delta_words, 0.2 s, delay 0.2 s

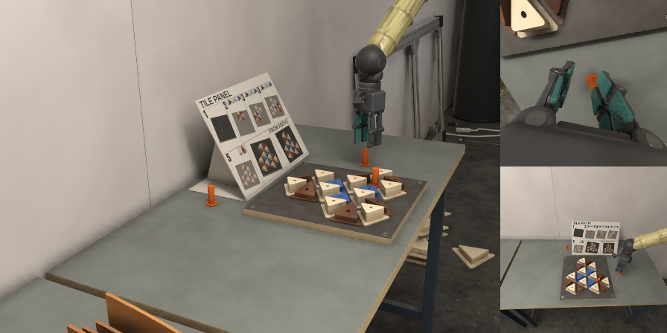R 337 523 1607, 1 100 -1, -58 1 82, 40. Base. Camera 625, -1 35 94, 100 3 0

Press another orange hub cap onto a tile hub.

R right 2 down 20 away 41 cw 8 B500500500
